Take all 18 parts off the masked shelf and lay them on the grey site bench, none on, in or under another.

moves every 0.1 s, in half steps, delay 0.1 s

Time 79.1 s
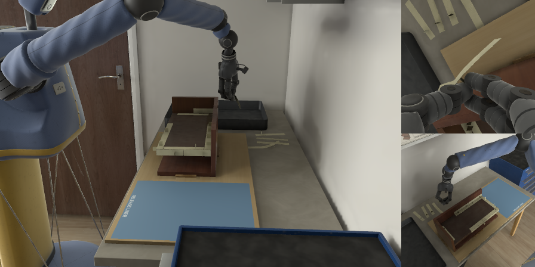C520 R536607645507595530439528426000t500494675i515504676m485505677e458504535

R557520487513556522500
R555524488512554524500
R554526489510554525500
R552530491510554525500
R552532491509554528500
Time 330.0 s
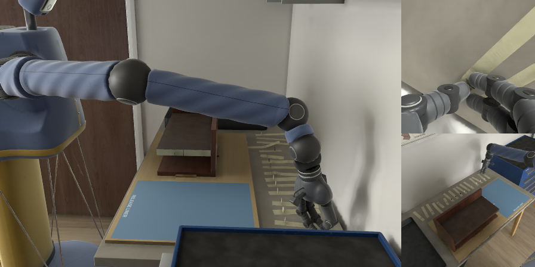C520 R585660472527596507448508585000t500490676i515511678m485509678e454555489

hold
hold
Rm500503500
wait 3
R497494502
R494490502
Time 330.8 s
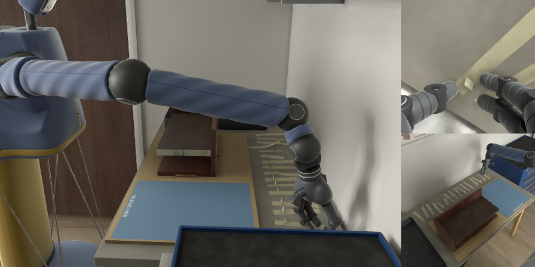C520 R585660472527596507448508585027t500475676i515524678m485523678e454555489

R490486502
R480476507498498501500
R471466511498496501500
R460456516500492500500
R447450522501486502500
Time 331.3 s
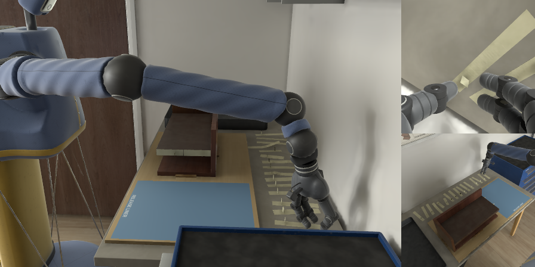C520 R582656473526596506447509584027t500475676i515524678m485523678e450550485

R436444530500476503500
R424444538500470503500
R417446546500466503500e451454458
R413448551500462503500e452454463
R413452553501462504500
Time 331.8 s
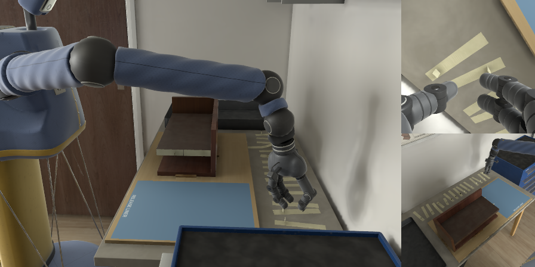C520 R563642483523597512427509568027t500475676i515524678m485524678e432534468

R413458553501462504500
R414462555502462503500
R414464558504462502500
R410466560503462500500e456502465
R410468560503462500500e460508467
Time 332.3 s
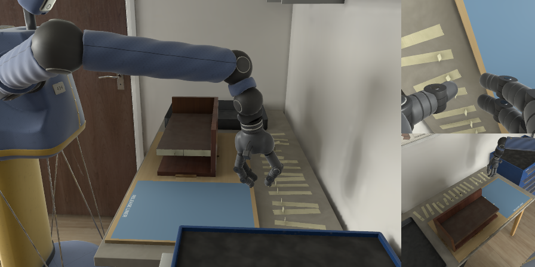C520 R540631497518597519408509539027t500475676i515524678m485524678e416528457

R411472562503462500500e462500473
R414474562503462500500
R412476566504460499500
R412478566504460499500
R413482568506462498500
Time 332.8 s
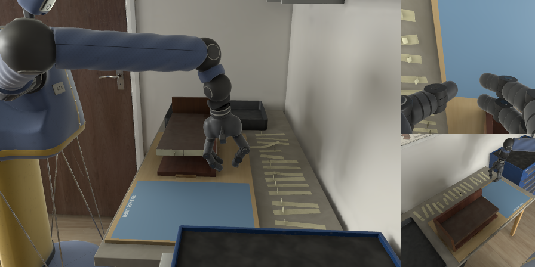C520 R519626512513596525401511509027t500475676i515524678m485524678e407527450

R414484569506462498500e467498481
R416488568505462497500
R415492571505464497500
R418498574508466497500
R422504574508468497500e485510489
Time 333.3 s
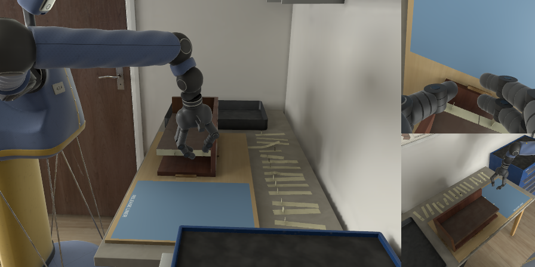C520 R496622530507595532404515476027t500475676i515524678m485524678e398527445

R428514572506474498500e493510493
R439520570503482498500e500510497
R455526558503490500500
R470524545503496500500
R483520529
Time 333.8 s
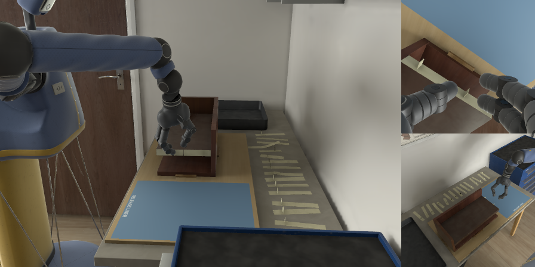C520 R478628549503593536411519458027t500475676i515524678m485524678e398530445

R493512517
R496504508
hold
hold
hold
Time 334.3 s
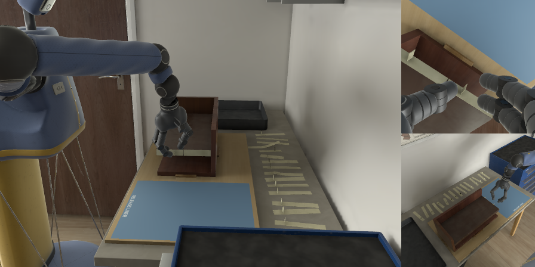C520 R477630552503593537411519458027t500475676i515524678m485524678e398531445

R500502507t500504500i500495500m500496500
R499510513
R500520517t500504500i500495500
R499526520t500504500i500495500m500496500
R499524520t500504500i500495500m500496500
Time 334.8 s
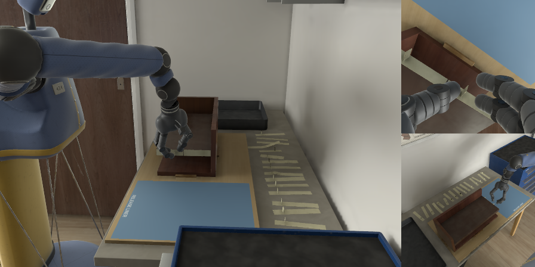C520 R477634555502593537411519458019t500479676i515519678m485520678e401532446

R498520518t500504500i500495500
R499514513t500504501i500495500m500496501
R500506507t500504501i500495500m500496501
R498500504t500504500i500495500m500496500e499502498
Rt500506500i500495500m500494500e496498498
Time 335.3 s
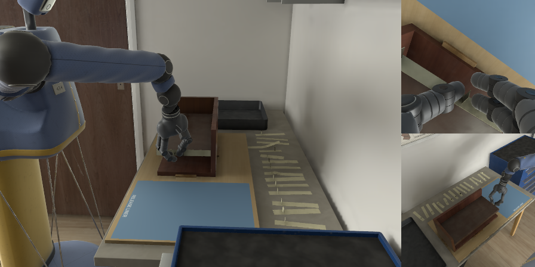C520 R477638557502593537411519458005t500485677i515511678m485514678e404533447

Rt500506500i500495500m500494500
R498498501t500505500m500495500
Rt500503499i500497499m500497499
Rt500510495i500491496m500492496
Rt500518491i500486494m500486494
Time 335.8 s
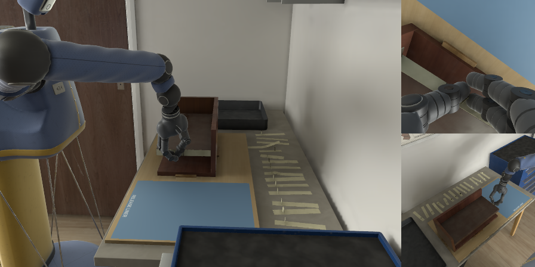C520 R477639557503593537411519458000t500492676i515506678m485507678e404533447

Rt500517491i500486494m500487494
Rt500511495i500492497m500492497
Rt500512494i500492496m500491496
Rt500513494i500491496
Rm500490495
hold
hold
Rt500514493
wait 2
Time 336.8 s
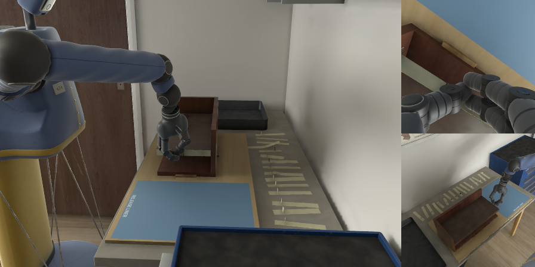C520 R477639558503593537411519458000t500493676i515503677m485506677e404533447

hold
R497496500
R497496495
R494496492i500489495m500489495
R493496490t500517491i500488494m500488494
R494496487t500518490i500486493m500486494
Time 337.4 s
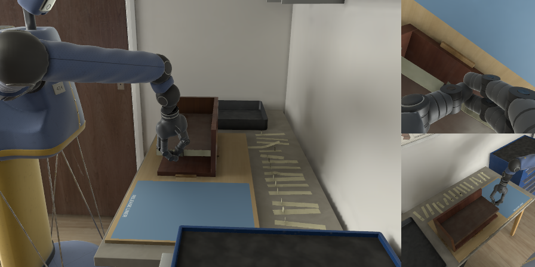C520 R476639556502593537411519458000t500494675i515503677m485505677e403533446

R492496481t500520489i500484492m500485493
R488496476t500520489
R484496477t500515492i500487494m500489495
R482494478t500511495i500491496m500492497
R481488477
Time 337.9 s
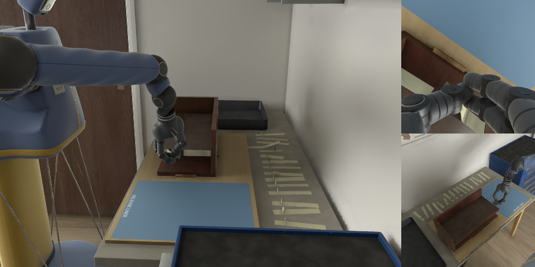C520 R473638550503593537411519458000t500495675i515504677m485504677e396535442

R484480477m500492496
R488464479t500513494i500489496m500491496e469492487
R490450482t500513493i500489495e473486492
R491454491t500514492i500488494m500490495e479488495
R496466498t500517491i500486493m500488494
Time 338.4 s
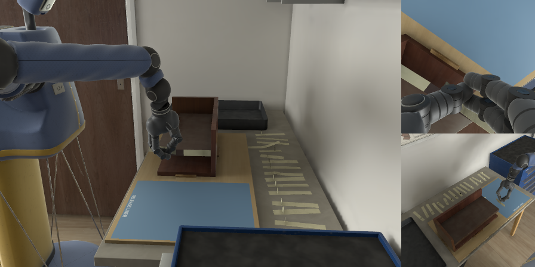C520 R470629545503593537411520458000t500495675i515504677m485504677e389533439

R497482500t500518490i500485492m500487493
hold
Rt500518490i500485492m500486493
Rt500519489i500484492
R500496503t500517491i500486493m500487494
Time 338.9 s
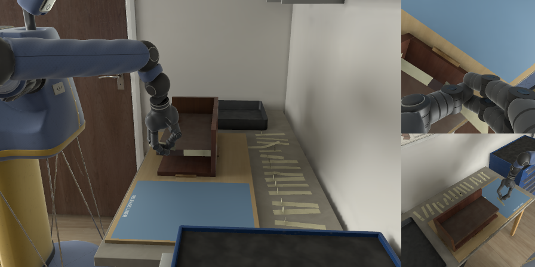C520 R470627544503593537411519458000t500495675i515503677m485504677e388532440

R506488501t500515492i500488494m500490495
R512476496500504500500t500512494i500489495m500491496
R525464487500512503500t500511495i500491496m500493497
R537456479499520508500t500509496i500492497m500494497
R552454469498534514500
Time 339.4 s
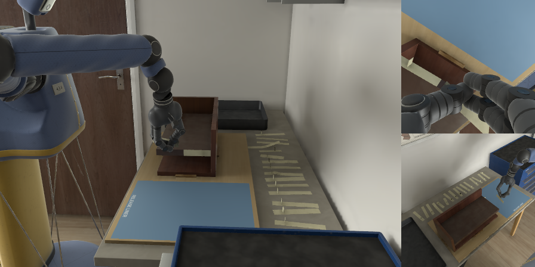C520 R476621541503593537408516466000t500495676i515504677m485504677e389530441

R559458462497544517500t500508496i500493497m500495497e516478513
R561464455497552517500m500495498e516480513
R560472453497556517500e519486513
R561482450497558519500t500507497i500493497
R563488447497560519500m500495498
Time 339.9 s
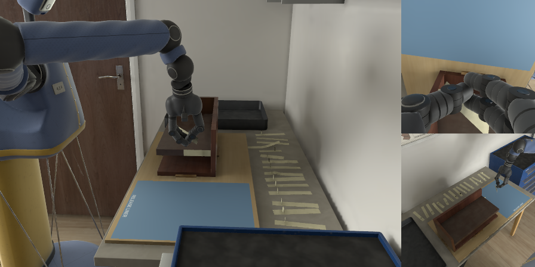C520 R493613528503594533401499513000t500495676i515504678m485504677e395525445

R561492448497558517500
R560494446497558517500i500494497
R560498446496558515500e530496518
R561502448496560515500e531494520
R561502448498560514500
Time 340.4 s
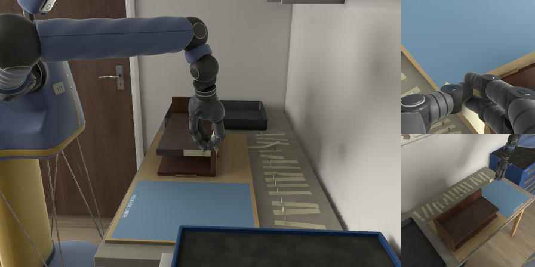C520 R510613513505595529424484563000t500495676i515504678m485504677e403524449

R561506448498560514500
R560510446498560514500
R561512448498558514500e542506525
R561516448499558513500e542490532
R559516449498560511500e543492534
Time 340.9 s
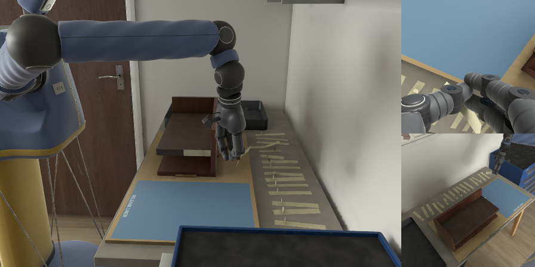C520 R527616498506596526471477593000t500495676i515504678m485504677e413524456

R559518449498562511500
R558522450498560511500
R559528449498560511500
R559530452498560511500
R558534454500560510500
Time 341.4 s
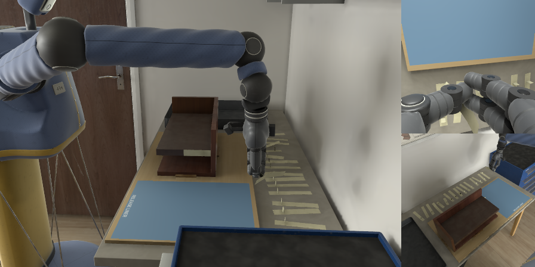C520 R543623483507597522528477593000t500495676i515504678m485504677e426529464

R557536456499560508500e559536542
R555542459499558508500
R554548462497552507500
R550556467498542504500
R548560474500530503500
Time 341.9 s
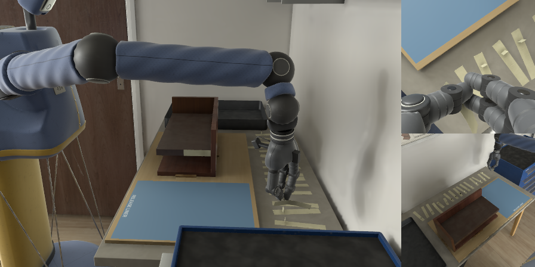C520 R557634472509598518568481571000t500495676i515504678m485504677e439537474

R536564482498516501500
R522564490497506500500
R504560495
R490556500
R485546503
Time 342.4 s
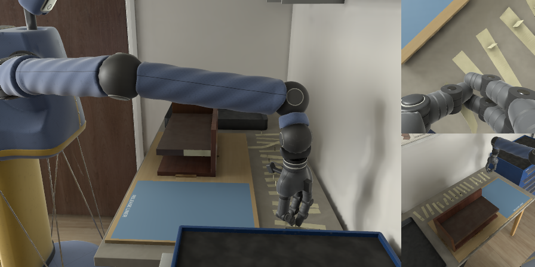C520 R563653468509598517576482562000t500495676i515504678m485504677e448552482

R485534503
R489522505
R492512503
hold
hold
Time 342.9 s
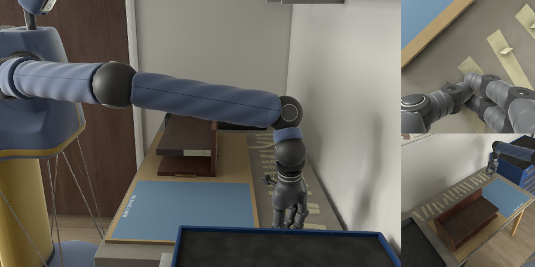C520 R562660468509598517576482563000t500495676i515504678m485504677e446554479

hold
hold
R495496503
R495494503
hold
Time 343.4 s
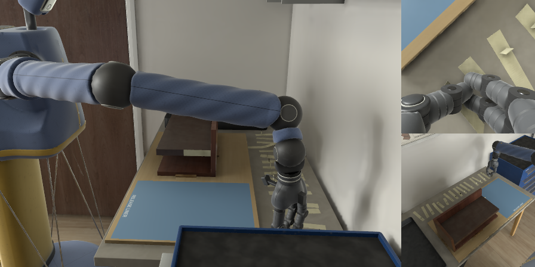C520 R561659468510598517576482563000t500495676i515504678m485504677e446554478

hold
hold
Rt500504497i500496498m500498498
Rt500494500i500506500m500507500
Rt500484501i500513500m500514501
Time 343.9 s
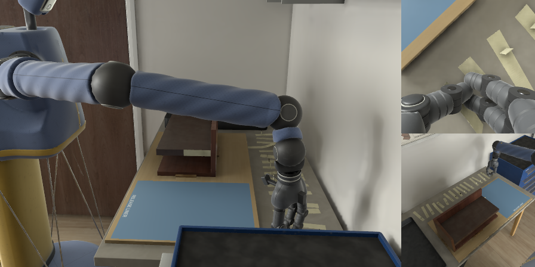C520 R561659468509598517576482563000t500494675i515504678m485505677e446554478

Rt500483501i500513500m500518501
Rt500485501i500516501m500515501
hold
hold
Rm500501500
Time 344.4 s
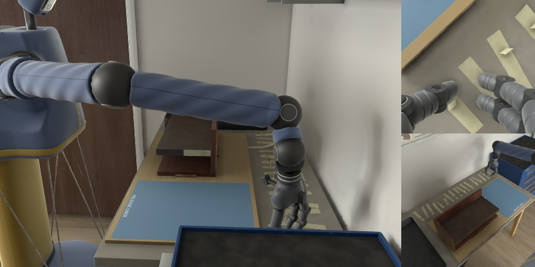C520 R561659468509598517576482563027t500475677i515523678m485524678e446554478

hold
R497494502
R494492502
R492488503
R486480505499498498500e496490498
R481470508499494498500
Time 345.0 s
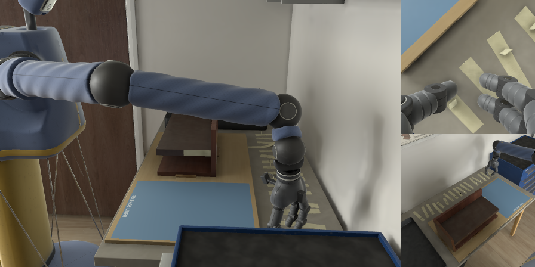C520 R560658469510598516575482563027t500475677i515524678m485524678e444552476

R472456512500484497500
R467448518499472496500
R459448526498458494500
R457448533500448493500
R454448539499440491500
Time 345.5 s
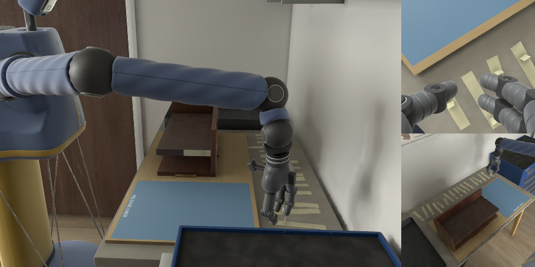C520 R552646474510598518552479583027t500475677i515524678m485524678e434542468

R455452544500438490500
R456456548500438490500e475464486
R457460550500438490500
R456462553499438488500
R453466552499438488500
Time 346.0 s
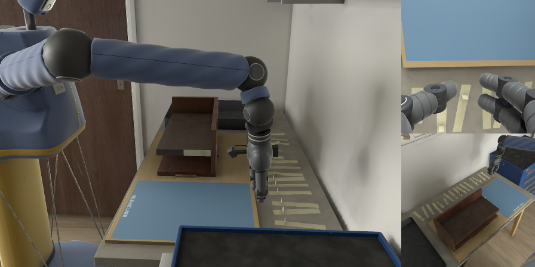C520 R542636485508597522502478597027t500475677i515524678m485524678e426533462

R456466553501440487500
R456468555501438487500e480476492
R457472557501440487500e482476495
R459472560501440487500e482480495
R456476560502440486500e484484494
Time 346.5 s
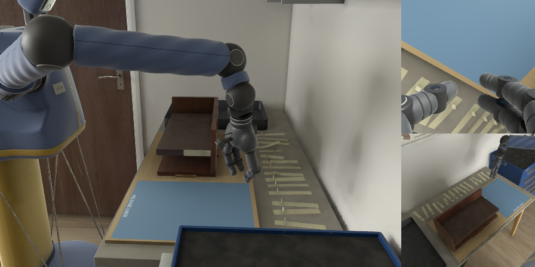C520 R530628499507596526446482582027t500475677i515524678m485524678e417526458

R458478559502440486500
R456480560501438484500e485502489
R457482561501440484500e487516485
R459484563503440483500
R461486563503440483500
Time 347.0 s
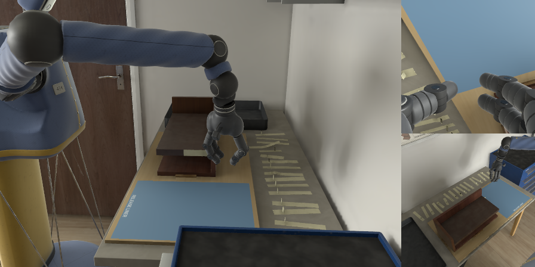C520 R519623516505595530408492539027t500475677i515524678m485524678e411524455

R460488565502440482500
R459490567502440482500
R461496566503442481500e496494501
R464502567505444482500e500494503
R466508567503450483500
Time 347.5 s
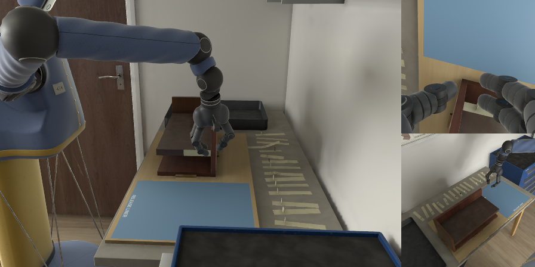C520 R508622535504594535403511480027t500475677i515524678m485524678e408521454

R468518569502458486500
R473524563503472491500
R481524553501486494500
R486524539500494497500
R493518525
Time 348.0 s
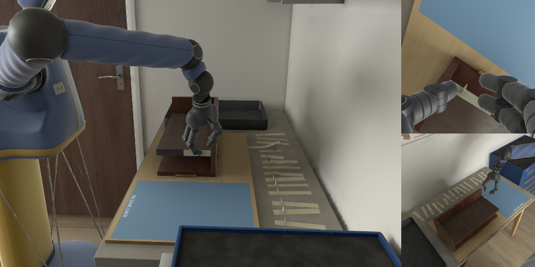C520 R502629549503593536411519458027t500475677i515524678m485524678e412523456

R496508512
hold
hold
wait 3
R501498502
hold
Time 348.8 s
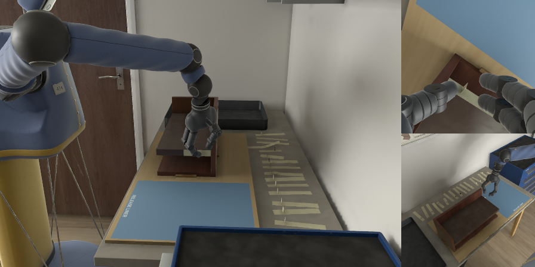C520 R502630551503593537411519458027t500475677i515524678m485524678e413524456

hold
hold
R496504505t500505500i500495500m500495500
R497510509e507504503
R499520516t500505500i500495500m500495500e512504506
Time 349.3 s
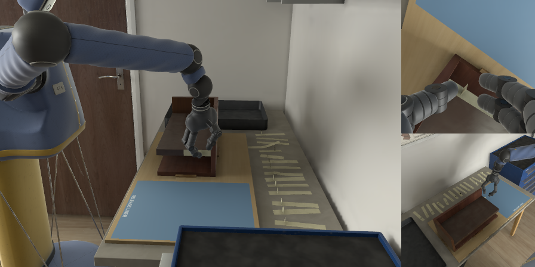C520 R502632551503593537411519458021t500478677i515521678m485521678e414524456

R501526519t500505500i500495500m500495500
R499528520t500505500i500495500m500495500
R500520517t500505500i500495500m500495500
R498514511t500505500i500494500m500495500
R499506508t500505500i500494500m500495500
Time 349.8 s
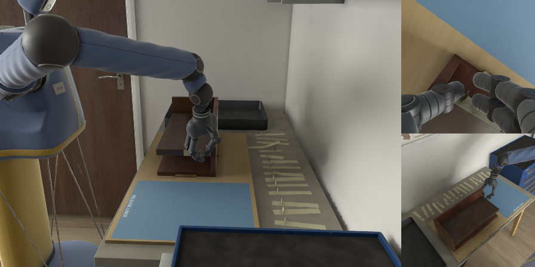C520 R503638555503593536411519458007t500485677i515514678m485514678e417526458

Rt500505500i500494500m500495500
R498498504t500505500i500494500m500495500
Rt500501500i500499500m500499500
Rt500506498i500495498m500495498
Rt500514493i500489495m500489495
Rt500522489i500483492m500483492
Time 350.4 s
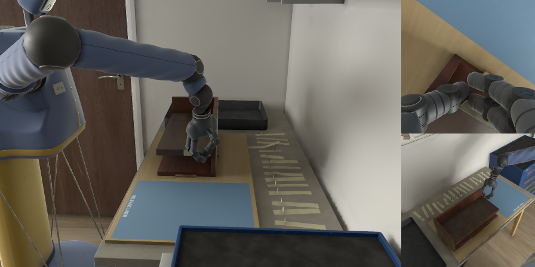C520 R503639556503593536411519458000t500492676i515507678m485508677e418527458

Rt500521488i500483492m500483492
Rt500520489
hold
hold
hold
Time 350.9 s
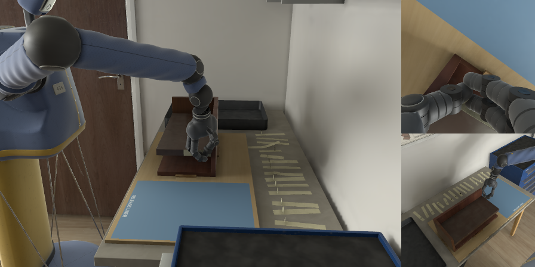C520 R503639556503593536411519458000t500495675i515503676m485506677e418527458

R497496500
R496494498
R497494495501500502500
R497496492
R496496488
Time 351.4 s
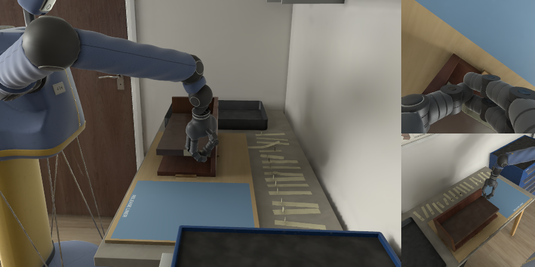C520 R502639555502593537411519458000t500495675i515503677m485505677e417527458

R494494485
R492494479
R489496474t500519489
R486496476t500517491i500486494m500487494
R484492477t500518490i500486493m500486493
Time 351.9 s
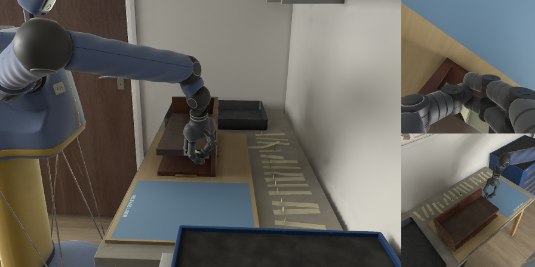C520 R500639550502593537411519458000t500496674i515504677m485504676e414528455

R484486477t500513493i500489495m500490495
R484476477t500509496i500492497m500493497
R487460478t500511495i500490496m500492496e470484485
R489450484t500507497i500493497m500498499
R491454491t500506497i500494497m500499499
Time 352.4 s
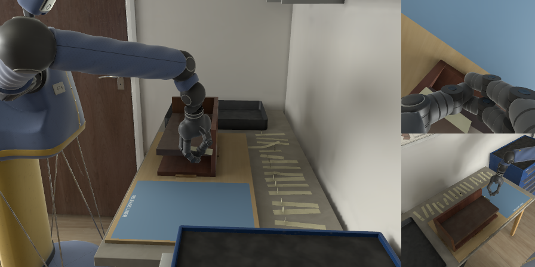C520 R497633544503593537411519458000t500496675i515505677m485501675e407527451

R495468496
R497484500t500509495i500492496m500496498
Rt500511494i500490495m500493497
Rt500512494i500489495
Rt500509495i500492496m500495498
Rt500504498i500496498m500499500
Rt500499500i500499500m500503501
Rt500496501i500501501m500505502
Rm500505502
